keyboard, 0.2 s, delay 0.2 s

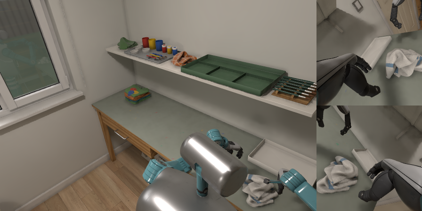R 495 902 663, 4 100 8, 47 -9 88, 53, tips 15 14 125, 21 81 125, 4 82 125. L 333 902 852, 8 100 3, -92 9 -37, 56, tips 15 -13 124, 21 -82 125, 4 -84 126. Base. Camera 1875, -5 52 85, 100 9 0

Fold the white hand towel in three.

R> z7 L> d7 f11 s11 q4 l1 x4 thumb 0 -5 -1 index 0 3 0 middle 0 2 0
